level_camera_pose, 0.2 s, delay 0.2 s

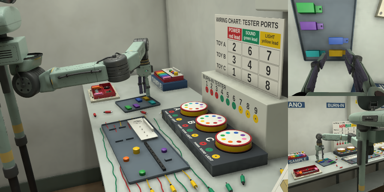R -33 473 1508, 0 100 0, -37 0 93, 54. Base. Camera 522, -3 31 95, 100 9 0
R492618627500600500463500593054 B500500500

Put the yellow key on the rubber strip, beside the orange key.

R492623627500600500463500593054
